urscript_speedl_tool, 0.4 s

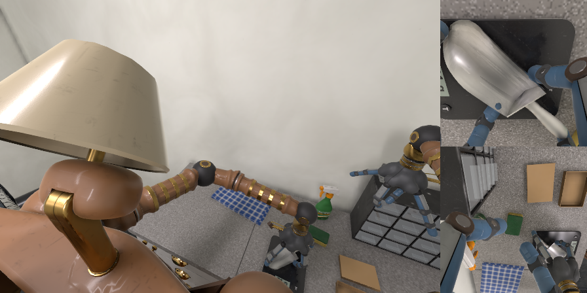R 628 586 506, 0 100 0, -94 0 -33, 33, tips 0 -27 179, 146 0 157, 0 26 179, -147 0 157. L 318 883 465, 0 100 0, -34 0 94, 58, tips 0 40 178, 116 0 177, 0 -38 178, -117 0 176. Camera 1837, 0 55 83, 100 -1 0

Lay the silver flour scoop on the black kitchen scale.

speedl(in_tool([0.000, 0.000, 0.000, 0.00, 0.00, 0.00]), a=5) # right
rq_move(211) # right
set_thumb([0.000, 0.000, 0.000]) # right
set_index([0.000, 0.000, 0.000]) # right
set_middle([0.000, 0.000, 0.000]) # right
set_ring([0.000, 0.000, 0.000]) # right
speedl(in_tool([0.001, -0.001, 0.001, 0.00, 0.00, 0.00]), a=5) # left
rq_move(172) # left
set_thumb([0.000, 0.022, 0.006]) # left
set_index([0.000, 0.000, 0.000]) # left
set_middle([-0.001, -0.027, 0.008]) # left
set_ring([-0.005, 0.000, -0.002]) # left
